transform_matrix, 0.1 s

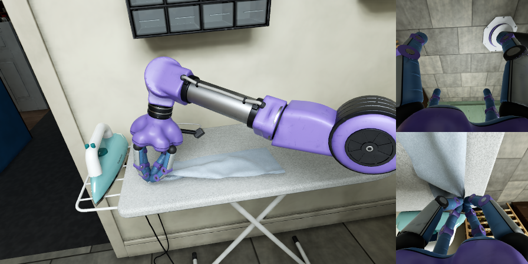R 798 -58 931, 15 24 -96, -6 97 24, 0, tips 0 -9 178, 14 4 178, 1 11 180, -9 1 181. L 444 406 1080, 0 0 -100, 0 -100 0, 195, tips 0 110 179, 110 0 179, 0 -110 179, -110 0 179. Camera 360 209 1357, 58 -63 -52, -76 -65 -7
right matrix: -0.987 -0.056 0.148 0.798 -0.018 0.970 0.244 -0.058 -0.157 0.238 -0.958 0.931; gripper: 0.000; thumb: 0.000 -0.009 0.178; index: 0.014 0.004 0.178; middle: 0.001 0.011 0.180; ring: -0.009 0.001 0.181
left matrix: 1.000 0.000 0.000 0.444 0.000 -1.000 0.001 0.406 0.000 -0.001 -1.000 1.080; gripper: 0.195; thumb: 0.000 0.110 0.179; index: 0.110 0.000 0.179; middle: 0.000 -0.110 0.179; ring: -0.110 0.000 0.179

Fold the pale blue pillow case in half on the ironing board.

right matrix: -0.993 -0.054 0.107 0.790 -0.022 0.959 0.281 -0.039 -0.118 0.277 -0.954 0.914; thumb: 0.000 0.007 0.168; index: -0.008 0.000 0.164; middle: 0.000 -0.017 0.161; ring: 0.019 0.000 0.162
left matrix: 1.000 0.000 0.000 0.444 0.000 -1.000 0.000 0.406 0.000 0.000 -1.000 1.080
